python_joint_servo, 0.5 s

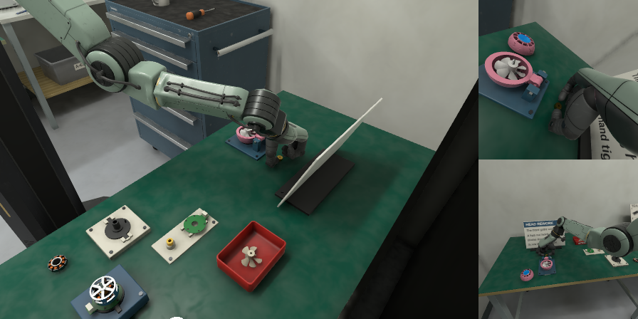R joints 10 37 50 34 -72 -69, 747 1 -2, 0 1 -100, 61 79 0, 12, tips 22 34 129, 23 78 131, 8 53 89, -13 48 79. Torso joints 663. Base. Camera 711 -661 569, -9 75 -66, 99 13 1
arm.servo_j([0.177, 0.654, 0.879, 0.600, -1.256, -1.196])
arm.gripper.move(0.012)
arm.move_thumb(0.022, 0.034, 0.129)
arm.move_index(0.023, 0.078, 0.131)
arm.move_middle(0.008, 0.053, 0.089)
arm.move_ring(-0.013, 0.048, 0.079)
torso.move(0.663)
base.move(0.000, 0.000, 0.000)

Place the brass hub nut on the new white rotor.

arm.servo_j([0.177, 0.655, 0.878, 0.599, -1.256, -1.196])
arm.gripper.move(0.004)
arm.move_thumb(0.022, 0.039, 0.129)
arm.move_index(0.024, 0.071, 0.131)
